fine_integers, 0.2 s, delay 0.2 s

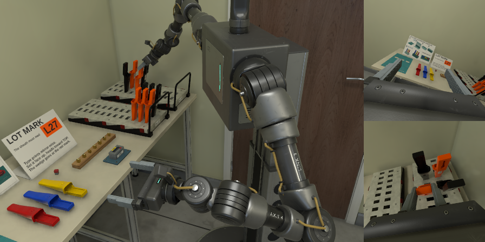R 343 -871 224, 63 -42 -65, -56 -83 0, 35. L 468 337 336, 84 -53 -7, -52 -84 16, 110. Base. Camera 419 1010 871, -14 -86 -49, -98 18 -4
34285,-87149,22421,25382,-7781,11621,3479,46771,33652,33574,19612,-3936,17414,11000,0,0,0

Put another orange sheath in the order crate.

33884,-86768,25004,25359,-7772,11650,0,46767,33684,33568,19609,-3931,17416,11000,-28,1,1
